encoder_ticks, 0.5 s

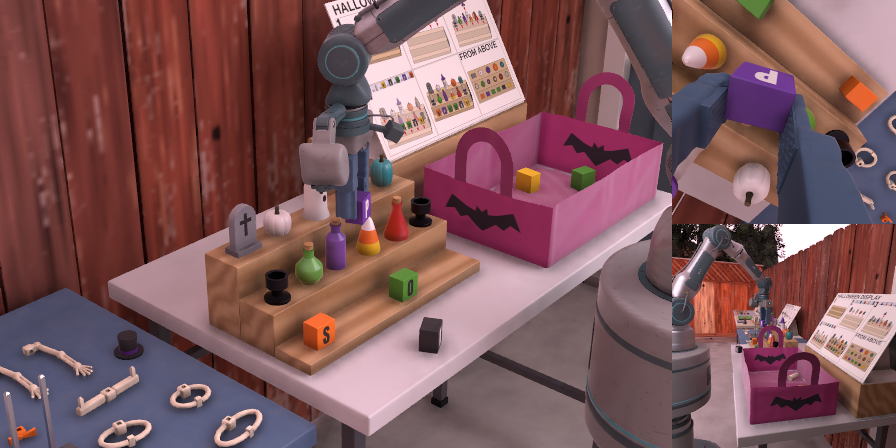R joints -28 26 101 -1 54 12, 506 250 194, 0 -1 -100, -28 96 -1, 38. Torso joints 99. Base. Camera -345 1408 861, 54 -72 -43, -80 -60 -1
1730,2339,3195,2039,2661,2185,38,99,0,0,2048

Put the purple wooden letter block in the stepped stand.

1656,2447,3209,2048,2538,2481,28,99,0,0,2048
